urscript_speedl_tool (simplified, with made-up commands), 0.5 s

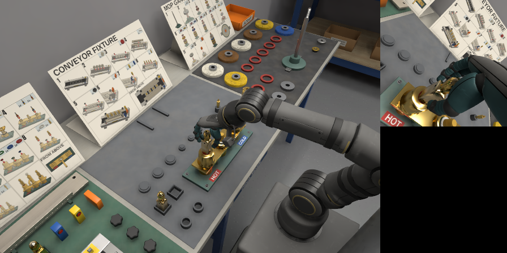R 45 626 544, -1 100 0, -80 -1 61, 33, tips 12 16 104, 20 62 105, 5 62 106. Base. Camera 779, 0 72 69, 100 1 0

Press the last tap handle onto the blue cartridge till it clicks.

speedl(in_tool([0.038, 0.007, -0.132, 0.00, 0.00, 0.00]), a=5)
rq_move(142)
set_thumb([0.000, -0.002, 0.000])
set_index([0.000, 0.003, 0.000])
set_middle([0.002, 0.003, 0.000])
set_base([0.000, 0.000, 0.000])
